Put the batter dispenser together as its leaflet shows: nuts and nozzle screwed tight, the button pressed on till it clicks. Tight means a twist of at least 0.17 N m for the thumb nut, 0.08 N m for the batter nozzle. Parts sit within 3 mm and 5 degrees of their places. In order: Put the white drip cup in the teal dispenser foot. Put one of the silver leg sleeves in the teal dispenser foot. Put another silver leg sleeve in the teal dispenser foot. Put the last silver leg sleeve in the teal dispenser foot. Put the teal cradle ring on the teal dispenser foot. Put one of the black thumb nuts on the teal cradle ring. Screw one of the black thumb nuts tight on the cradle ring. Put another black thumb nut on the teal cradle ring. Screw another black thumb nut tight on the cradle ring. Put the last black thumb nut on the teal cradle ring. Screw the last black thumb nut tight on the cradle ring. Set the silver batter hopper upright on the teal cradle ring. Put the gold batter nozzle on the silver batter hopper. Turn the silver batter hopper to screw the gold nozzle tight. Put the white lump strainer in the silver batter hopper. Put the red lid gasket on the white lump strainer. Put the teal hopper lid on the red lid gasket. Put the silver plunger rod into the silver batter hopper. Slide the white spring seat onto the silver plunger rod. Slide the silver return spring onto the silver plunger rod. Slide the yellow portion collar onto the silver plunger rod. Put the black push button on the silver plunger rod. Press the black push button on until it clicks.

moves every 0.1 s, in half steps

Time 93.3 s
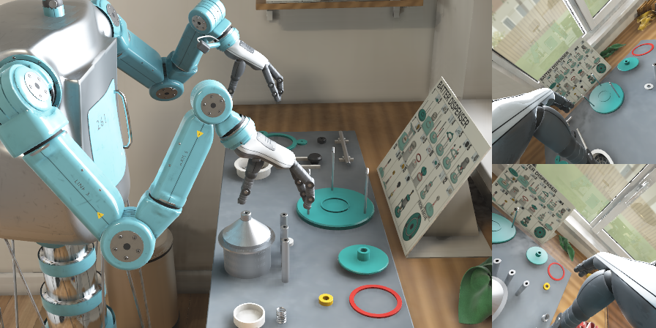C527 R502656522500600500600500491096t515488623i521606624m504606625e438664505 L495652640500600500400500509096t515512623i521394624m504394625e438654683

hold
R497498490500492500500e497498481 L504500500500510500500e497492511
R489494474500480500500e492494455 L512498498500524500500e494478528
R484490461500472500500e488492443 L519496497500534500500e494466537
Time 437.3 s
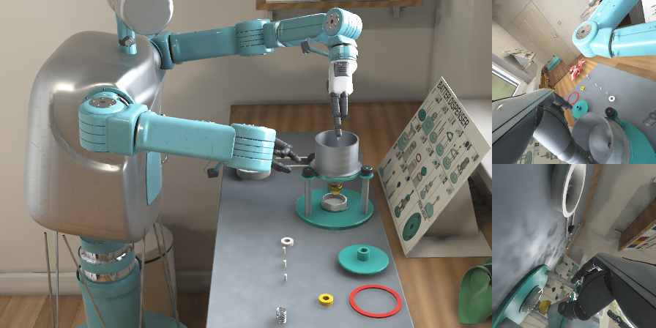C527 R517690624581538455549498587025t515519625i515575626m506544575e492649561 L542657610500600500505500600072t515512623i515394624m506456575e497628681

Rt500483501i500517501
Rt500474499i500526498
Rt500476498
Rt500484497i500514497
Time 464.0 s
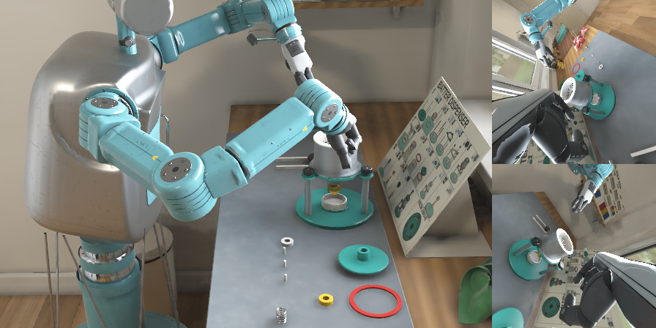C527 R544659562534594503532485594013t517527607i517567607m507544574e462643511 L527655654527595514471494596013t517473606i517433607m507457574e484626735

R501504398498520514500 L471492592487470514500e438504575
R502516400498520514500i500499500 L472492594490468515500
R500530405498520514500 L470488593490468515500
R498550415499520516500 L468488594490470515500
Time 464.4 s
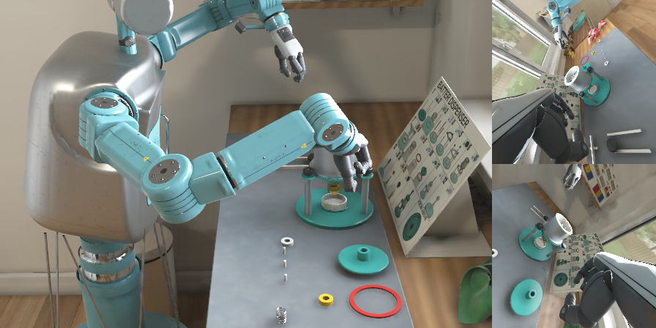C527 R544663541524597499547490588012t517528606i517566607m507544574e458642508 L521653674515598510450499587013t517473606i517433607m507457574e470628750

R499568428501520515500 L470486593487470514500
R500580439503520514500e485514492 L469486591489470513500
R501586445502520512500 L469486584490470515500
R502588447502518512500 L474490570490476512500
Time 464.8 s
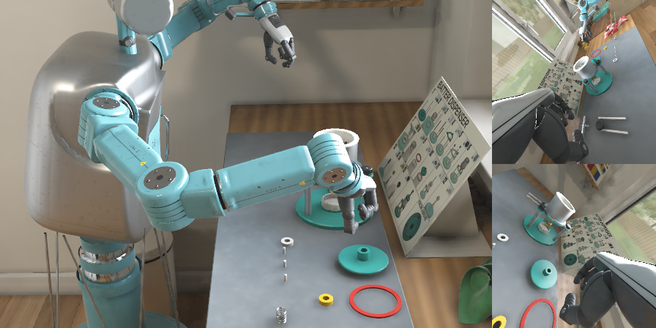C527 R543679527513599498560494580012t517528606i517566607m507544574e456646507 L513650693504600503433501574013t517473606i517433607m507457574e454630761

R503590446502518512500 L481496555493482508500
R503588449502518512500t500502499i500498499m500500499 L489500531498490505500
R500584453502518512500t500501500i500499500m499500500
R498570458503514510500t500502500i500498500
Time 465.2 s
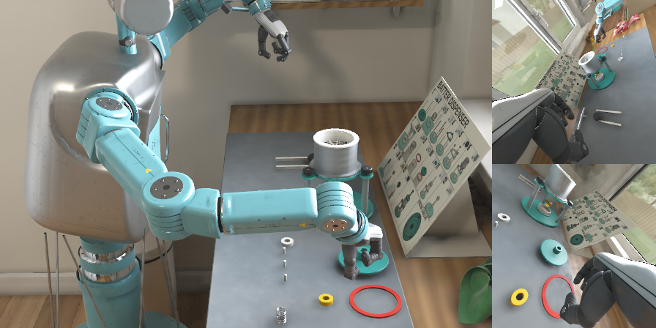C527 R543697516503600499570498571010t517529606i518565607m506544573e457651508 L510650700500600500426500568013t517473606i517433607m507457574e448632763

R499552469501510506500t500500501i500500501m500500501 L502500499
R501528484500506504500
R500510496
hold
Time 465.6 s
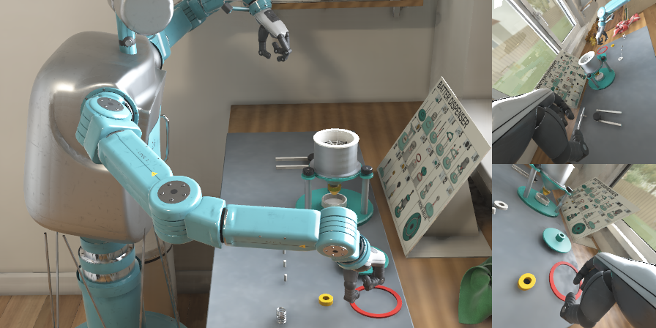C527 R543705512499600500574500568010t517529607i518565608m506543574e459654510 L511650700500600500426500568013t517473606i517433607m507457574e448632763

hold
R502518499
R503536501
R501544502
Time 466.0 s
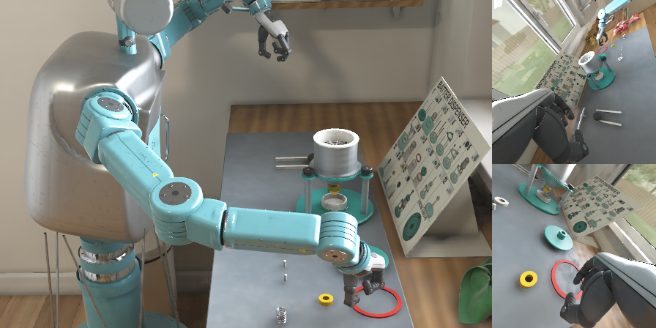C527 R543708512499600500573500568010t517529607i518565608m506543574e459655511 L511650700500600500426500568013t517473606i517433607m507457574e448632763

R500542500
R500536500
R500530500
R500518500
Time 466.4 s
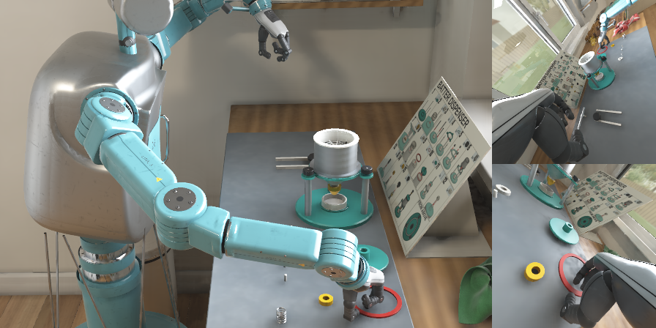C527 R543716512499600500573500568010t517529607i518565608m506543574e460659513 L511650700500600500426500568013t517473606i517433607m507457574e448632763

hold
hold
Rt500503500i500498501
Rt500505500i500495501
R499504498
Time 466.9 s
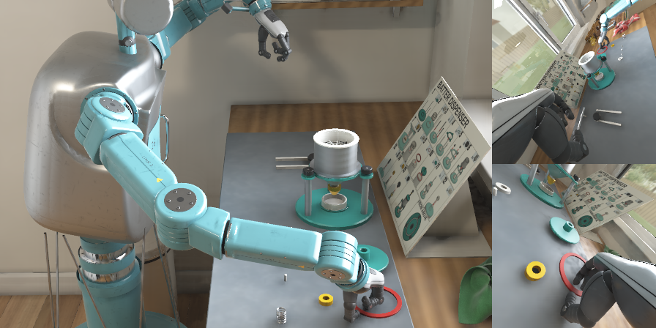C527 R543716512500600500574500568007t517531607i518563608m506543574e460659513 L511650700500600500426500568013t517473606i517433607m507457574e448632763

Ri500495500
Rt500502500i500495500
Ri500495500
Rt500502500i500495501
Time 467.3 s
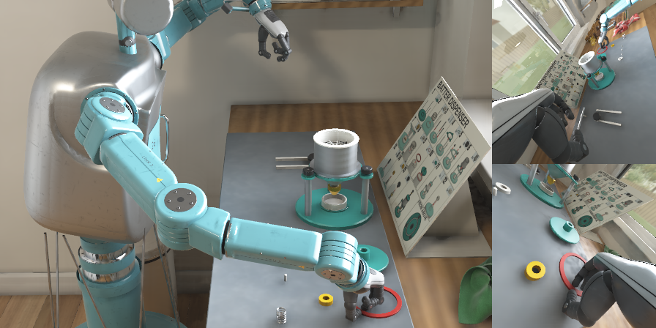C527 R543716512500600500574500568000t517535607i519557608m506543574e460659513 L511650700500600500426500568013t517473606i517433607m507457574e448632763

Rt500503500i500496501
Ri500501500
Rt500500499i500499499
Rt501502498i501497498m500500497
hold
R499498498i501496499m500500497
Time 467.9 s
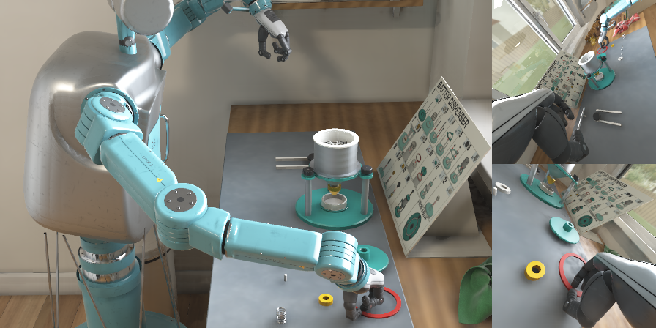C527 R543716512500600500574500568000t518536606i519555607m507544572e460659513 L511650700500600500426500568013t517473606i517433607m507457574e448632763

R500488500m500500497e495488496
R500472500t500503498m500500497e495480491
R500460500t500504498i500496498m500500497
R503458501t500505498i500495497m500500497
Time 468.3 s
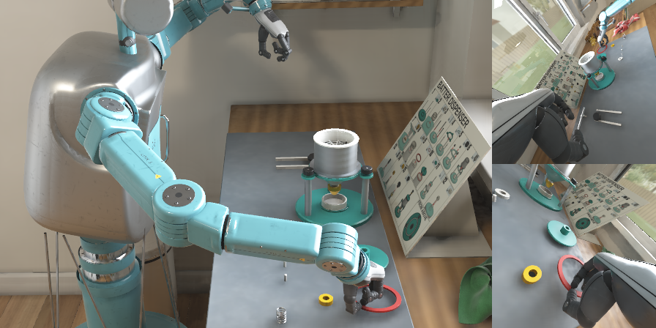C527 R543711512500600500574500568000t518535606i519554608m507544569e460656511 L511650700500600500426500568013t517473606i517433607m507457574e448632763

R503464501
R501480502m500500497
hold
Rm500500497
